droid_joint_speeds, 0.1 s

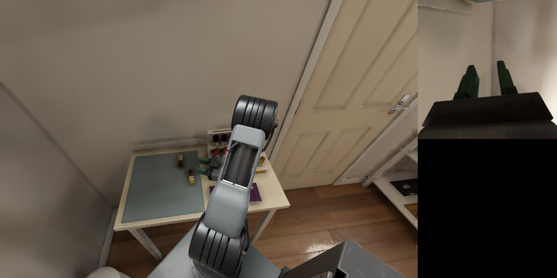R joints 70 41 133 85 82 -5, 332 -209 169, 90 40 -15, -42 89 -18, 36. Torso joints 592. Base. Head -48 44. Camera -5 106 783, 48 -53 -70, -74 -67 0

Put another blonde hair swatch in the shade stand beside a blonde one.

[-0.42, -0.03, -0.40, -1.08, 0.07, 0.14, 0.62, 0.000, 0.000, 0.000, 0.00, 0.00, 0.00]
